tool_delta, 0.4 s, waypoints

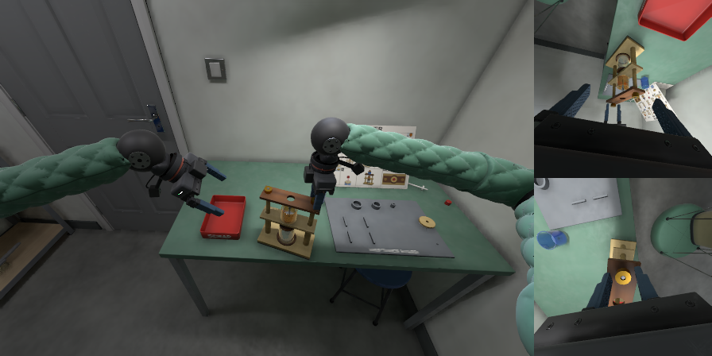R 145 438 427, -1 100 0, -1 0 -100, 40. L -128 386 400, 64 75 17, -9 -15 99, 109. Base. Camera 690, 0 64 77, 100 0 0

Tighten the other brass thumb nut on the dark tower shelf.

R499500500500500446500 L500500500500500500500 B500500500
